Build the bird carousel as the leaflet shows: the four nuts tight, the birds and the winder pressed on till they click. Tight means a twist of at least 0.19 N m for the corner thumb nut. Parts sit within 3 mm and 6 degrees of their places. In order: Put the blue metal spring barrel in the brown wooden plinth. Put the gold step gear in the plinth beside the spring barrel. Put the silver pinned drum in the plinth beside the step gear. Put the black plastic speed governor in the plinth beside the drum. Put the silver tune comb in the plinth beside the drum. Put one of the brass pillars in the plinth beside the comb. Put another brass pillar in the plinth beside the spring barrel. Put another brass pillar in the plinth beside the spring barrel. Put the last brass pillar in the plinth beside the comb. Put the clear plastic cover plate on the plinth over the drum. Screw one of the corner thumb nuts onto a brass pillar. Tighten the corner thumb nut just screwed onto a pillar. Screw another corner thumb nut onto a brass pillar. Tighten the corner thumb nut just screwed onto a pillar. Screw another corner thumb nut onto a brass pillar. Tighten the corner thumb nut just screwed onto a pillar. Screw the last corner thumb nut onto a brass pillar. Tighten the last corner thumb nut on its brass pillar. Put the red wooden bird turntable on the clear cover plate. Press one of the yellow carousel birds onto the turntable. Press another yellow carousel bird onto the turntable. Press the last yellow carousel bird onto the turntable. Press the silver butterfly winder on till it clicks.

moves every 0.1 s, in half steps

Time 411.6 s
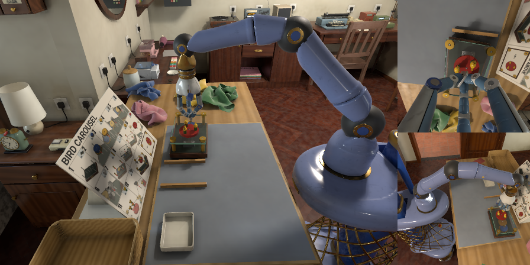C536 R484618444502600500407501536002t500489647i507505645m494504646e562544421

R492520613502456500500
R491534597500456498500t500510495i497494497m504493496
R495544580500458498500
R495544547502474500500
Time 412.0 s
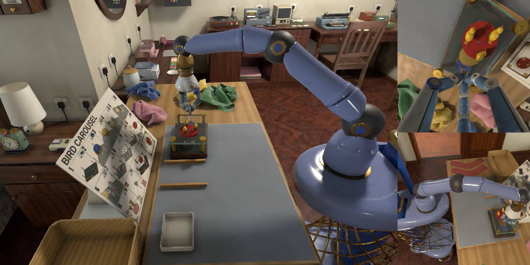C536 R483626463503600500400503506002t500489647i507504645m494504646e557556432

R499536518
R500520502
Rm503493497
hold
hold
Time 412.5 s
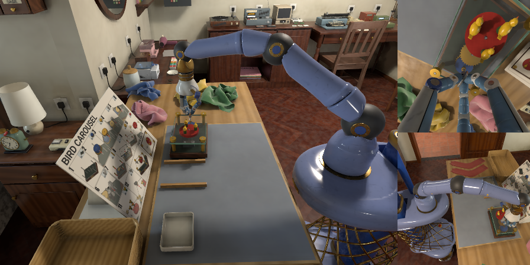C536 R483630464503600502400503505002t500489647i507504645m494504646e556558433

hold
R496500499499498496500
R496502499497496492500
R496508501
